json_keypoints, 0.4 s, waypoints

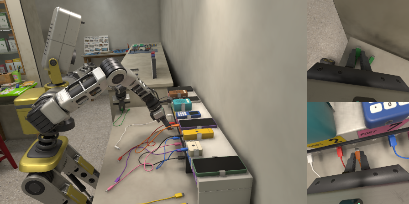R 538 31 61, 48 -2 -88, -4 -100 0, 15. L 278 438 17, -6 49 -87, 99 12 0, 15. Base. Camera 393 -988 610, 7 93 -37, 99 -10 -6
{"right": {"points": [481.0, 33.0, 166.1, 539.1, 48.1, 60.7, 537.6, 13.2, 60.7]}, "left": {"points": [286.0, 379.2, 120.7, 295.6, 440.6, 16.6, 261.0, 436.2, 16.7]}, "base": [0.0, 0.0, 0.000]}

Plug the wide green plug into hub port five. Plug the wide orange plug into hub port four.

{"right": {"points": [486.2, 26.9, 168.7, 544.7, 41.4, 64.5, 543.9, 21.5, 63.1]}, "left": {"points": [286.0, 379.2, 121.1, 288.4, 439.6, 17.0, 268.5, 437.1, 17.0]}}
